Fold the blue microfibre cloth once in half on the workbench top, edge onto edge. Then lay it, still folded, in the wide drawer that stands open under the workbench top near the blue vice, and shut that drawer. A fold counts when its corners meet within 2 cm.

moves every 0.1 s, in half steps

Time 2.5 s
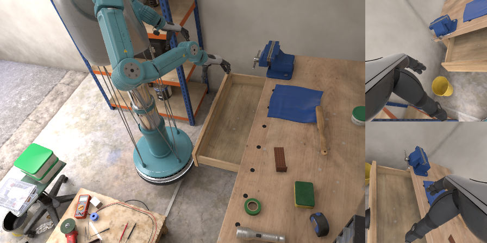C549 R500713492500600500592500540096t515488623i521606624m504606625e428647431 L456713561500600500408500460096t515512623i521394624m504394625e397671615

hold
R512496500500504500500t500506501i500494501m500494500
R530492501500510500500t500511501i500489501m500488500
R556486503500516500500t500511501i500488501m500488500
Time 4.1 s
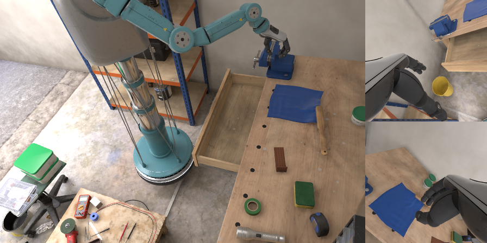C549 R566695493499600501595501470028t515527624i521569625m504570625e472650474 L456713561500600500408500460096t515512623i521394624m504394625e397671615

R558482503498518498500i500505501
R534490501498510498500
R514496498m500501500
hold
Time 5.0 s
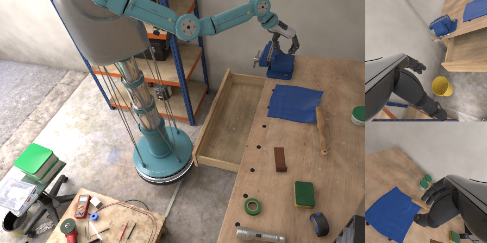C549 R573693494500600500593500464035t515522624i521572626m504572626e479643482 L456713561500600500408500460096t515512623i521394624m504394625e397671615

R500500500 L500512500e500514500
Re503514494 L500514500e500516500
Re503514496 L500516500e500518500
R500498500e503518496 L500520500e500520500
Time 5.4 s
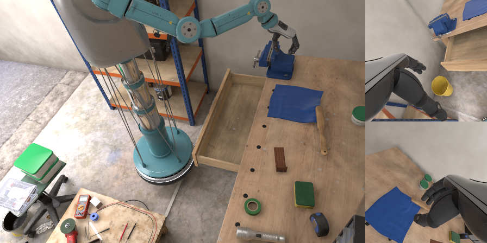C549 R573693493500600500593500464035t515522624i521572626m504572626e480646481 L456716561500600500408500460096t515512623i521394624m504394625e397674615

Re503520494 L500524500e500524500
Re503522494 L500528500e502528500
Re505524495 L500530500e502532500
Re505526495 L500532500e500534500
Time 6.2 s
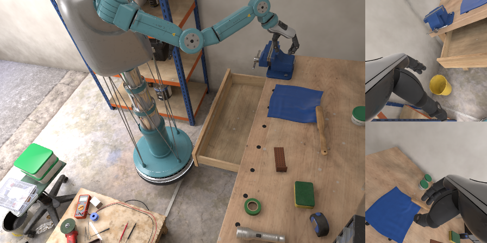C549 R573693493500600500593500464035t515522624i521572626m504572626e481657479 L456730561500600500408500460096t515512623i521394624m504394625e397688615

Re509530497 L500544500e500544500
Re509530497 L500546500e500544500
Re511528498 L498548500500500502500e500544500
Re510528500 L498550500e500544500
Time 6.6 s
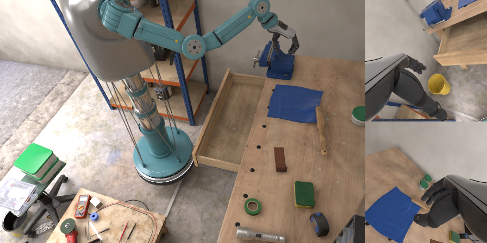C549 R573693493500600500593500464035t515522624i521572626m504572626e483663478 L456740561500600500408500460096t515512623i521394624m504394625e397697615

Re510528500 L500550500e500544500
Re510526500 L500548500e500544500
Re512526500 L498546500500500502500e500544500
Re512526502 L498546500e500544500
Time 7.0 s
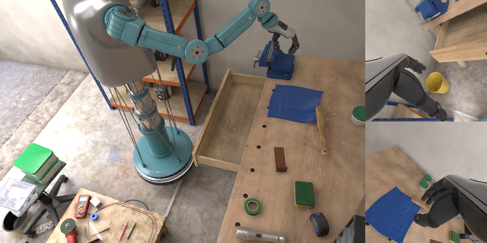C549 R573693494500600500593500464035t515522624i521572626m504572626e485669478 L456750561499600500408499460096t515512623i521394624m504394625e397707615

R500498500500502500500e512526502 L500546500e500544500
Re512524502 L500546500498500502500e500544502
Re512524502 L498546500e502544502
Re512524502 L498546500e502544500
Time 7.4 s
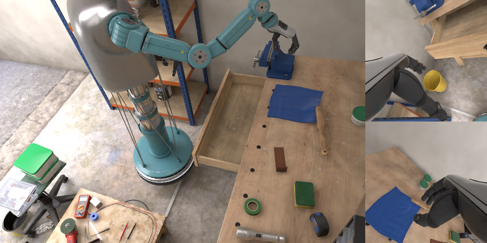C549 R573693494500600500593500464035t515522624i521572626m504572626e488674478 L456760561497600499408497460096t515512623i521394624m504394625e397716615

Re512524502 L500546500500500502500e502544500
Re512524502 L500544500e502544500
R500502500e514524504 L500542498e502544500
Re514522504 L498538498500500502500e504544501
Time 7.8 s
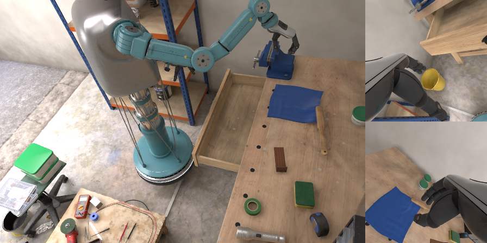C549 R573693493500600500593500464035t515522624i521572626m504572626e490680479 L456769561497600499408496460096t515512623i521394624m504394625e397725615

Re514522504 L498536500e504544501
Re512518504 L500534500e502538502
Re510514504 L500530500498500502500e502530502
Re508512503 L498526500e502524502
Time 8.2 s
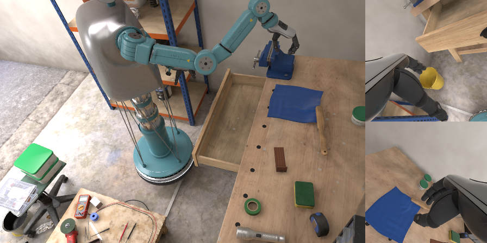C549 R573693493500600500593500464035t515522624i521572626m504572626e493684479 L455776561495600498408495460096t515512623i521394624m504394625e398733615

R500502500e506510503 L498524500e500522500
Re506508501 L500520500e500518500
L500516500e500514498
L500512500e500510500
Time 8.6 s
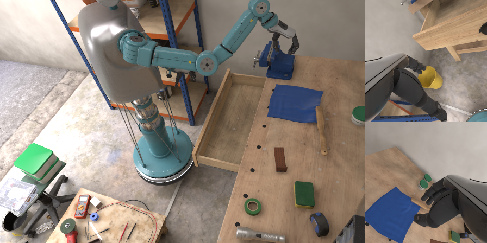C549 R573693494500600500593500464035t515522624i521572626m504572626e494685480 L455781561495600498408494460096t515512623i521394624m504394625e398737616

R500502500 L498508500e500506500
hold
L500502500
hold
R500502500 L500502500500500502500
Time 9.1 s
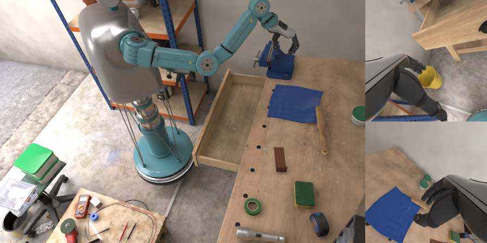C549 R573693493500600500593500464035t515522624i521572626m504572626e494686480 L455782560495600498408494460096t515512623i521394624m504394625e398738616

hold
hold
R500506500 L500504500e491510494
R500516500e503520507 L500514500e480524487
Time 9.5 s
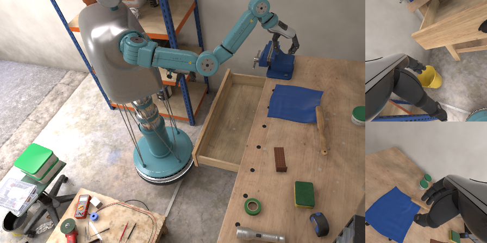C549 R573693494500600500593500464035t515522624i521572626m504572626e494686480 L455782560494600497408494460096t515512623i521394624m504394625e398739615

R502526500e505532509 L500526500e482534487
R502534500e505540507 L500536500500500502500e493540493
R502542500e506548503 L498546500e498544498
R500552500e506556503 L496556497500500502500e500546500
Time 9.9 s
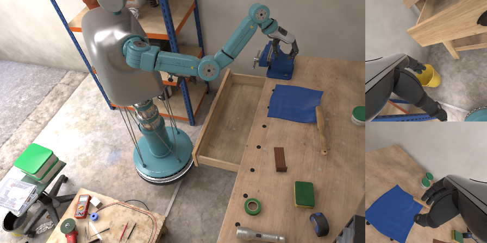C549 R573701494500600500593500464035t515522624i521572626m504572626e495695481 L455789560493600497409492460096t515512623i521394624m504394625e395747613

R500556500e504558503 L496562497497500504500e500546500
R500550500e506554503 L498556498497500504500e500544500
R502542500500500502500e508548503 L498550500497500504500e502544500
R500542502e510548504 L496548499499500504500e502546500
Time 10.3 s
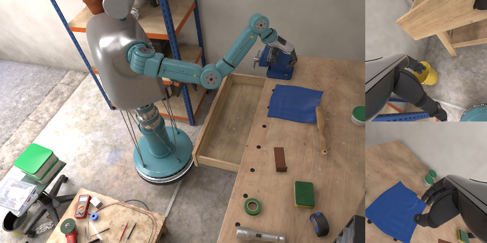C549 R573711494500600500593500464035t515522624i521572626m504572626e496706482 L454802560490599496409489460096t515512623i521394624m504394625e395756613

R500544502e508552503 L496550499499500504500e502546500
R500544500e508552501 L498552498497500504500e502546500
R500544498e508552501 L496554497497500504500e502546502
R500544498e508552501 L496550499499500504500e502546502
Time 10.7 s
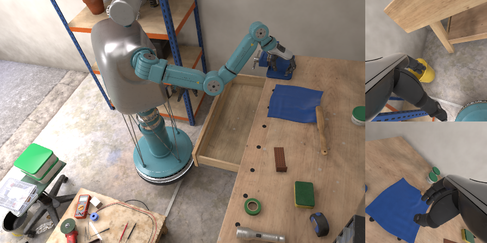C549 R573721494499600500593501464035t515522624i521572626m504572626e498717482 L453813560487599494409486461096t515512623i521394624m504394625e396766614

R502540500e510550502 L496546499499500504500e502546500
R502542500e510550502 L496548497497500504500e502546500
R500546500e508554501 L496554497497500504500e502546502
R500544500e508552501 L496552499497500504500e502546502
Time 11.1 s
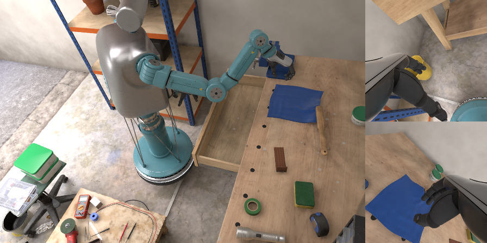C549 R573730494499600500593501464035t515522624i521572626m504572626e500729482 L452823559485599493410483461096t515512623i521394624m504394625e396776614

R500542500e510552502 L496550499499500504500e502546500
R500542500e510552502 L494550497499500506500e502546500
R500544500e510552502 L494552497497500506500e502546500
R500542500e510550502 L496550497497500506500e502546502
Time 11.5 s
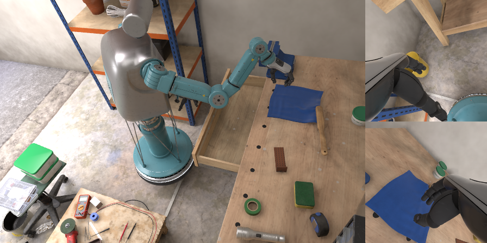C549 R573739494499600500593500464035t515522624i521572626m504572626e502740482 L451834559481598492410479461096t515512623i521394624m504394625e397786614

R500542500e510552502 L494552497e502546502
R500542500e512552504 L494550497497500504500e502546502
R500542500e510552502 L494552499497500506500e502546502
R500540502e511548496 L494550499497500506500e502546500
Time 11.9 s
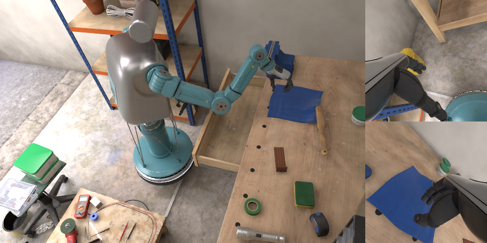C549 R573748494499600500593500464035t515522624i521572626m504572626e504751483 L450845558478597490411476461096t515512623i521394624m504394625e397796614

R500538500e510540477 L494548497499500506500e504546501
R498534498e510530463 L494544497499500506500e504546501
R498526498e511524467 L494536497497500504500e504544501
R498516500e508516477 L496524497498500502500e502530502
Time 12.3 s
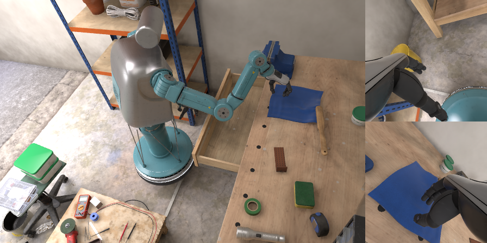C549 R573755493499600499593500464035t515522624i521572626m504572626e506758477 L448854558474596489412472462096t515512623i521394624m504394625e398805614

R498506500500500498500e502506486
hold
hold
hold
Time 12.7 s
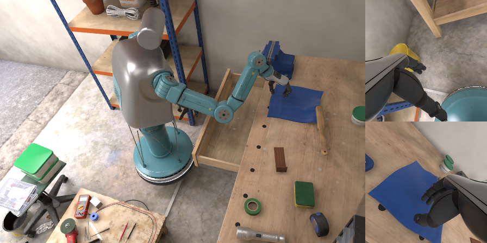C549 R573755493501600500593499464035t515522624i521572626m504572626e506759475 L448855557474596489412472462096t515512623i521394624m504394625e398807615

hold
R500518500502498500500
R500534502
R500542502500498502500 L500502500
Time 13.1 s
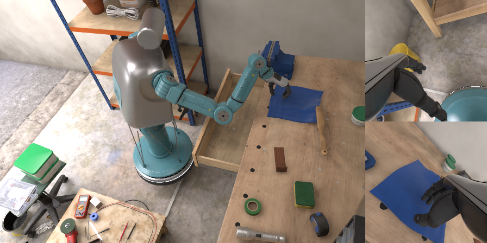C549 R573759494500600500593500464035t515522624i521572626m504572626e505761475 L448855557474596488412471462096t515512623i521394624m504394625e398807615

R500536502500498500500
R500522500
hold
R500502500
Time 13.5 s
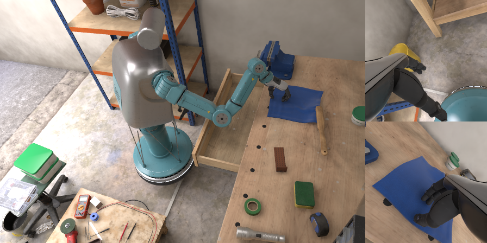C549 R573764494500600500594500465035t515522624i521572626m504572626e503764474 L448855557474596488412471462096t515512623i521394624m504394625e398807615

R500502500
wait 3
R500502500
R494502499
R484502497
R472502496500502502500
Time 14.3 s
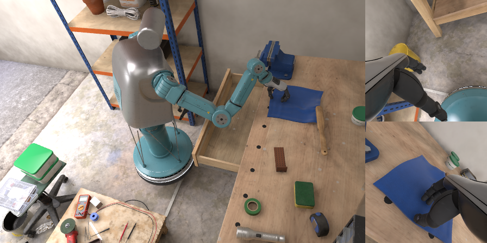C549 R571764494500600500594500465035t515522624i521572626m504572626e502765473 L448855557474596488412471462096t515512623i521394624m504394625e398807615

R464502496
R462502496500502500500
R468502495500502500500
R478502497
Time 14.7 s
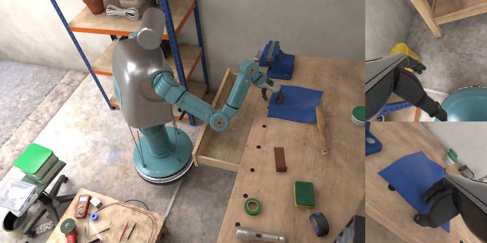C549 R564765493500600500593500464036t515522624i521572626m504572626e499766469 L448855557474596488412471462096t515512623i521394624m504394625e398807615

hold
hold
hold
hold
R500502500
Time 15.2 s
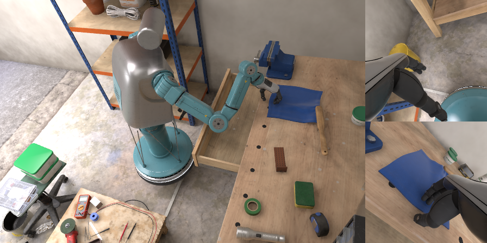C549 R563765492500600500593500464036t515522624i521572626m504572626e499765467 L448855557474596488412471462096t515512623i521394624m504394625e398807615

R500506500
R500506500
R500506500
R500508500
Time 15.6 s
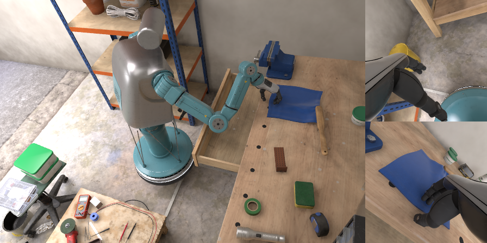C549 R563765492500600500593500464035t515522624i521572626m504572625e498766467 L448855557474596488412471462096t515512623i521394624m504394625e398807615

R500508500
R498508502
R495510503
R493510503
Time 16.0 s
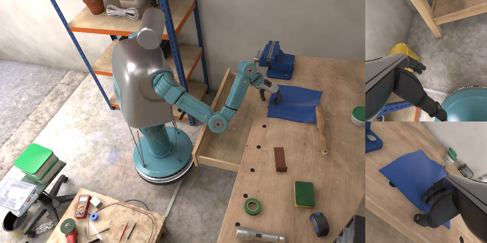C549 R562765493501600500593499463036t515522624i521573626m504573625e498766467 L448855557474596488412471462096t515512623i521394624m504394625e398807615

R491510505m500499500
R491510505i500499499
R491510505499500504500
R491510503i500498500
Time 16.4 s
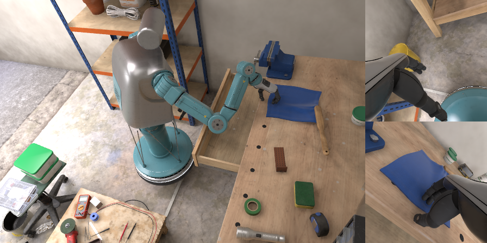C549 R561765493501600500593499463036t515522624i521573625m504572625e498766465 L448855557474596488412471462096t515512623i521394624m504394625e398807615

Ri500498500
Rm500498500
hold
R500500500500500500500t500499500i500499500m500499500
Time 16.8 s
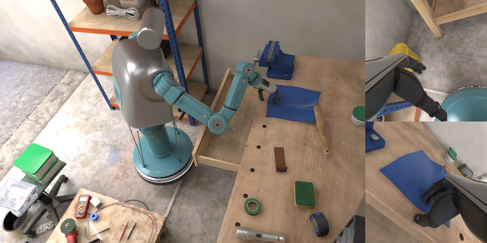C549 R560765493501600500593499463036t515522624i521572625m504572625e497765464 L448855557474596488412471462096t515512623i521394624m504394625e398807615

R502492498t500493500i500505500m500506500e502480486
R505478495500498502500t500489500i500512500m500513500e506464477
R515460484500496498500e506452473
R529446472499494492500i500506500m500506500e503444470
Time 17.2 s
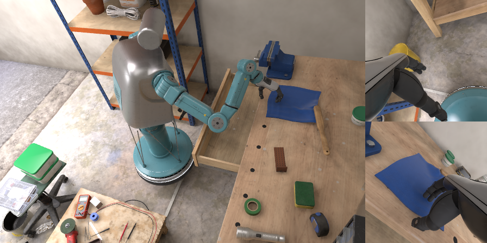C549 R563760491502600499594498465057t515512625i521583625m504584625e498759461 L448855557474596488412471462096t515512623i521394624m504394625e398807615

R546454453498492488500m500501500e492444460
R560478439496490485500e482462459
R570498430495488483500
R574504429495486481500
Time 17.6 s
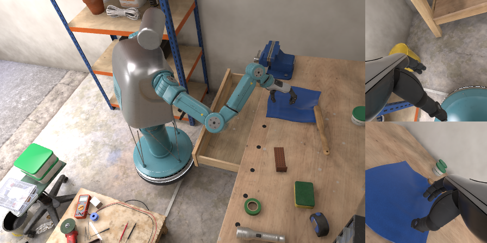C549 R576755478513599497595487473059t515511624i521584625m504584625e496750453 L448855557474596488412471462096t515512623i521394624m504394625e398807615

R572504428495486479500e486506488
R569508432495488479500
R558508442495490483500
R543506456496494487500
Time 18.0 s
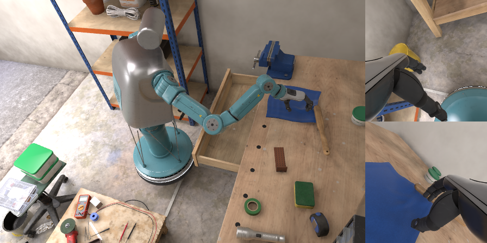C549 R589756465525597495595475481059t515511624i521584625m504584625e494751452 L448855557474596488412471462096t515512623i521394624m504394625e398807615

R526502474497496491500
hold
hold
hold
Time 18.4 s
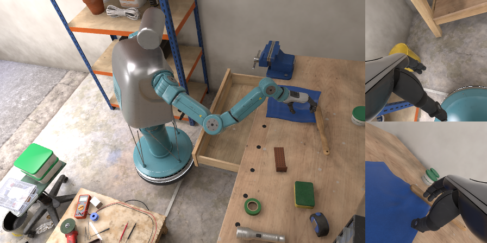C549 R592756463527596495594472483059t515511624i521584625m504584625e494751452 L448855557474596488412471462096t515512623i521394624m504394625e398807615

R502514498500498500500
R505526495500496498500
R505532495498494498500
R505528495498494498500
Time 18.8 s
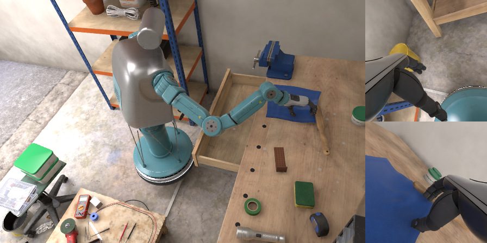C549 R593761462529596495595471486059t515511624i521584625m504584625e493753451 L448855557474596488412471462096t515512623i521394624m504394625e398807615

R503516496500496498500
R502506498
hold
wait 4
R500504500t500499500
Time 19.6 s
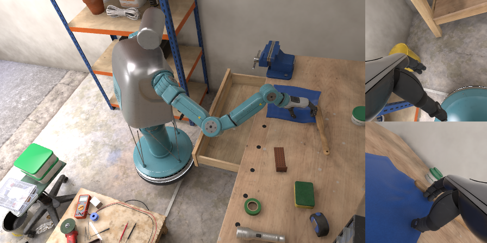C549 R593762462529596496595470487058t515511624i521584625m504584625e492753450 L448855557474596488412471462096t515512623i521394624m504394625e398807615

hold
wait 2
R500506500
R502510500
R502512500
